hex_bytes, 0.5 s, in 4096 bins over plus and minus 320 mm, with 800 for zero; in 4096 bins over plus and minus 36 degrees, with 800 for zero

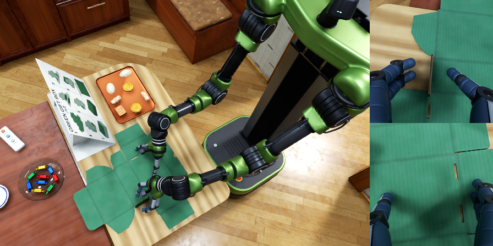R -90 1290 465, -41 89 -20, -51 -4 86, 126, tips 0 -75 146, 12 74 147, -12 73 147. L -94 1259 275, -50 81 -32, -54 0 84, 51, tips 0 35 146, 12 -34 147, -12 -33 147. Base. Camera 1319, 6 88 46, 100 -7 0

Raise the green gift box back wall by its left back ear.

8008008008008008001448008008008008008008008067FC800800800800800800E838007A87FD80084E7FE80084E7FE800800800
